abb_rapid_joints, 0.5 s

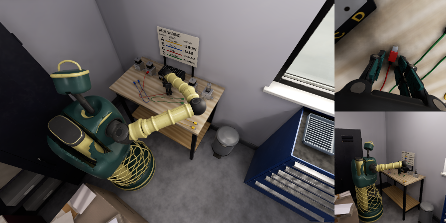R joints 107 44 68 112 98 77 -66, 687 -153 22, 0 0 -100, -76 -65 0, 36. Torso joints 552. Base. Camera -109 -789 1201, 42 37 -83, 56 -82 -8
MoveAbsJ [107.5,44.3,68.5,111.9,98.4,77.1,-66.2], vmax, fine, tool0;
g_MoveTo 35.9;
Set_torso [552.3];
Set_base [0.0,0.0,0.0];

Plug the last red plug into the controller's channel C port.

MoveAbsJ [107.5,44.3,68.4,112.0,98.2,77.0,-66.2], vmax, fine, tool0;
g_MoveTo 0.0;
